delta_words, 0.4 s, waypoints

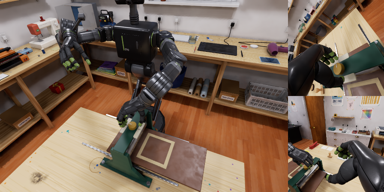R -277 311 581, 56 71 -43, -29 -32 -90, 63, tips 15 8 125, 21 86 126, 4 86 125, -12 87 122, -28 89 109. L -69 506 414, -5 98 -19, 97 0 -23, 49, tips 15 -15 124, 21 -80 126, 4 -78 125, -12 -79 122, -27 -81 109. Camera 1589, -3 66 75, 100 4 0

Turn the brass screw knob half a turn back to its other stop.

R right 1 near 1 open 1t500500500i500500500m500500500r500500500l501501500 L down 7 near 2 tipaway 0 close 14t500494500i500509500m500508500r500508500l500507500
